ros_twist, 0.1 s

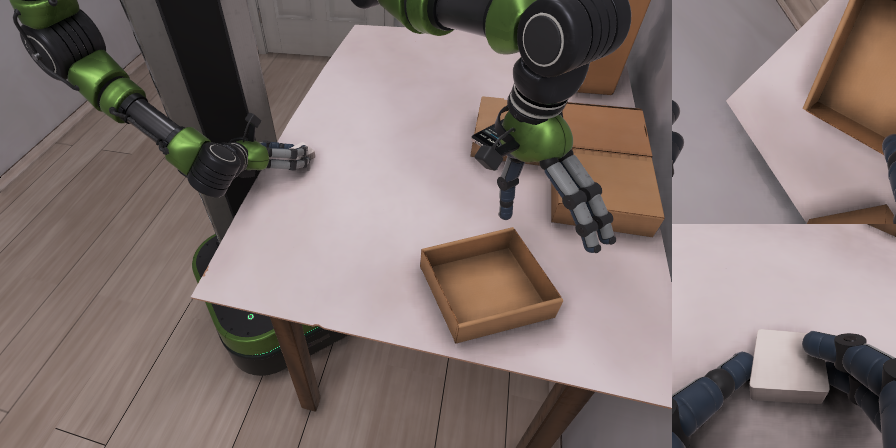R 199 84 18, -12 90 -41, 96 21 19, 35, tips 0 -27 145, 12 20 145, -12 31 147. L 727 221 195, 48 0 -88, -88 0 -48, 126, tips 0 75 145, 12 -74 147, -12 -74 147. Camera 972 -170 644, -63 27 -73, 47 88 -8

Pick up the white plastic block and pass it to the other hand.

right_twist: {linear: {x: 0.014, y: -0.003, z: 0.040}, angular: {x: 0.00, y: 0.00, z: 0.00}}
right_gripper: {position: 0.020}
right_thumb: {thumb_x: 0.000, thumb_y: 0.000, thumb_z: 0.000}
right_index: {index_x: 0.000, index_y: 0.000, index_z: 0.000}
right_middle: {middle_x: 0.000, middle_y: 0.000, middle_z: 0.000}
left_twist: {linear: {x: -0.003, y: -0.012, z: 0.010}, angular: {x: -0.01, y: -0.03, z: 0.26}}
left_gripper: {position: 0.126}
left_thumb: {thumb_x: 0.000, thumb_y: -0.030, thumb_z: 0.000}
left_index: {index_x: 0.000, index_y: 0.030, index_z: 0.000}
left_middle: {middle_x: 0.000, middle_y: 0.030, middle_z: 0.000}
